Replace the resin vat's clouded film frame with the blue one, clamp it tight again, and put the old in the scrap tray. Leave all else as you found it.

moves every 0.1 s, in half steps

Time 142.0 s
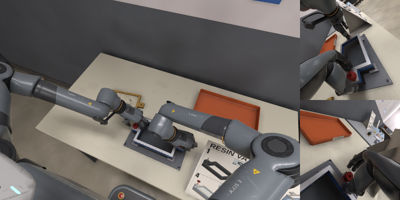C556 R529688313500600500600500494046t517516623i526578624m506578624r487540567e563594271 L475688336500600501400499509046t517484623i526422625m506422624r487460566e373597336

R497498499502432499500 L501498497499428498500
R497498499502424499500 L500498500501420497500
R499500498500414500500 L502500499501412497500
R502502499500398500500e525454442 L504500500502396499500
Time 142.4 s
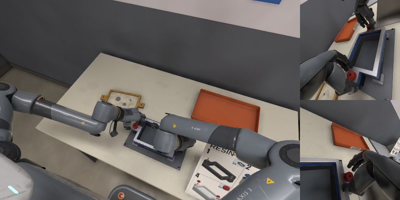C556 R529688313500600500585500553046t517516623i526578624m506578624r487540567e567587264 L475688336499600501414500450046t517484623i526422625m506422624r487460566e366614330

R501502497500400500500 L504500500502396499500
R499502498500414500500 L504500500501410497500
R499502498501444502500 L502502499502440499500e536546498
R500500500501474502500 L500502500502472499500
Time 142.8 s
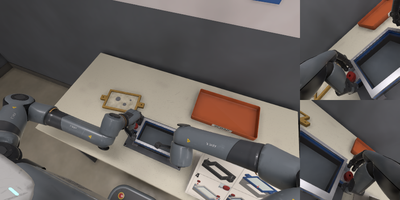C556 R529688312500600500545500590046t517516623i526578624m506578624r487540567e571580253 L476688336500600501454501411046t517484623i526422625m506422624r487460566e374629328

hold
R498500501
L499500498
hold
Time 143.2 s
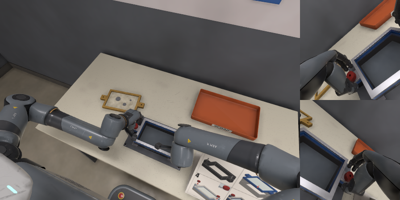C556 R528688313500600500544500590046t517516623i526578624m506578624r487540567e572580252 L476688336500600501454501411046t517484623i526422625m506422624r487460566e374630328

hold
hold
hold
R500500500500502500500t500503500i500498500m500497500 L499500498500502500500t500497500i500503500m500502500
R500500500500504500500t500508500i499492500m500492500 L502500499500504500500t500492500i499508500m500508500
